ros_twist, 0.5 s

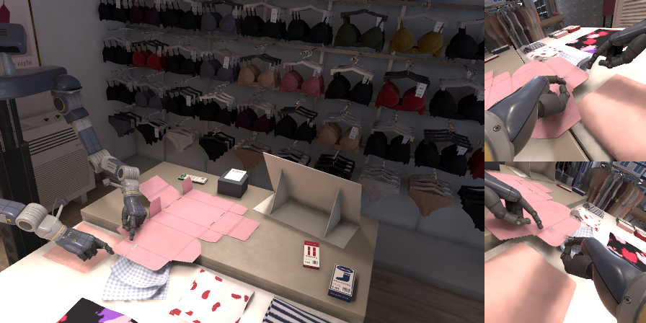R 616 -164 2, 4 32 -94, 95 28 14, 0, tips 33 78 94, 29 110 121, 5 40 64, -10 37 58, -22 37 54. L 614 -9 -1, 1 -44 -90, -95 26 -14, 0, tips 33 -78 95, 29 -110 121, 5 -40 64, -10 -37 59, -22 -37 54. Base. Camera 1460 -783 820, -40 82 -41, 88 46 7

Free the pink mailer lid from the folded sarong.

right_twist: {linear: {x: -0.003, y: 0.029, z: -0.045}, angular: {x: 0.23, y: 0.09, z: 0.05}}
right_gripper: {position: 0.000}
right_thumb: {thumb_x: 0.000, thumb_y: 0.000, thumb_z: 0.000}
right_index: {index_x: 0.000, index_y: 0.000, index_z: 0.000}
right_middle: {middle_x: 0.000, middle_y: 0.000, middle_z: 0.000}
right_ring: {ring_x: 0.000, ring_y: 0.000, ring_z: 0.000}
right_little: {little_x: 0.000, little_y: 0.000, little_z: 0.000}
left_twist: {linear: {x: 0.001, y: 0.000, z: -0.002}, angular: {x: 0.00, y: 0.00, z: 0.00}}
left_gripper: {position: 0.000}
left_thumb: {thumb_x: 0.000, thumb_y: 0.000, thumb_z: 0.000}
left_index: {index_x: 0.000, index_y: 0.000, index_z: 0.000}
left_middle: {middle_x: 0.000, middle_y: 0.000, middle_z: 0.000}
left_ring: {ring_x: 0.000, ring_y: 0.000, ring_z: 0.000}
left_little: {little_x: 0.000, little_y: 0.000, little_z: 0.000}
cmd_vel: {linear: {x: 0.000, y: 0.000}, angular: {z: 0.000}}
